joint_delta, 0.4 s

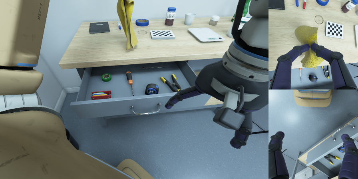R joints 139 -11 -89 87 -84 45 100, 284 11 258, 0 0 -100, 0 100 0, 126, tips 0 -74 146, 0 74 147. L joints 144 11 134 36 56 54 -13, 587 489 428, 56 22 -80, 69 -66 30, 0, tips 0 2 145, 0 -15 145. Torso joints 374. Camera 99 51 495, 53 42 -74, 62 -79 0

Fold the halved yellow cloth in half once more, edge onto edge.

R500500500499500500499500 L491453304661585373442499t500477484i500534481
